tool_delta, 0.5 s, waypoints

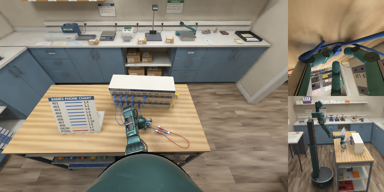R 33 809 409, 59 72 37, 12 -53 84, 27, tips 0 -16 154, 25 14 153, -18 10 153. Base. Head 0 50. Camera 833, 0 77 64, 100 0 0

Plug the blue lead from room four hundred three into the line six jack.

R503499498505484496499t500500499i500500500m500500500 B500500500
